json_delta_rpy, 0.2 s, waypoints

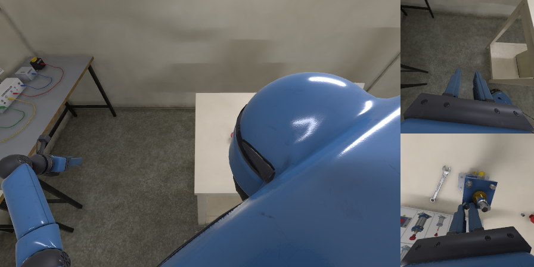R 43 -837 168, 0 0 -100, 51 86 0, 12. L 723 9 207, 31 -48 -82, -84 -54 0, 30. Base. Head -48 52. Camera 81 -57 876, 41 -46 -79, -74 -67 0

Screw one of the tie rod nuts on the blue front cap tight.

{"right": {"position": {"x": -3.2, "y": -2.5, "z": 0.6}, "rotation": {"roll": 0.0, "pitch": 0.0, "yaw": -29.3}, "grip": 0.00}, "left": {"position": {"x": -0.3, "y": 0.5, "z": 0.2}}, "base": {"forward": 0.1, "left": 0.1, "turn_left": 0.0}, "head": {"pan": 0.1, "tilt": 0.0}}
